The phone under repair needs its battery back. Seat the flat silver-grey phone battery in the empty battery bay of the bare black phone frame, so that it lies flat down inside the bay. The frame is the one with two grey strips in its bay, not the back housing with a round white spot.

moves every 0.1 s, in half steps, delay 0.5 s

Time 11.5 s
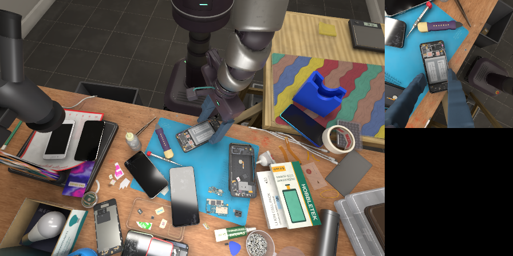C564 R513651327476597501457488590067e530527363

R500434516
R501444511503502500511
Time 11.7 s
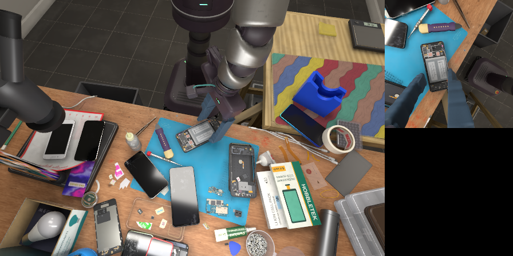C564 R513648328476597501457488590071e530525363

R499460510
R498472506
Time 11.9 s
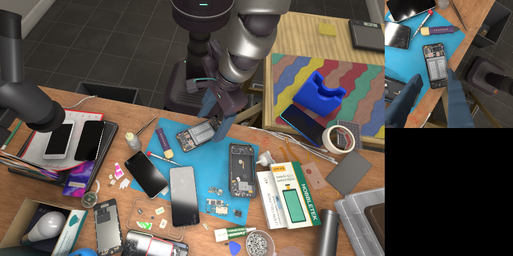C564 R513644328476597501457489590077e530519365

hold
R499494502
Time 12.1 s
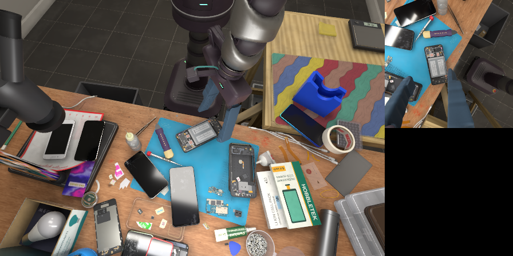C564 R513634330476597500457489589105e530512368

hold
hold
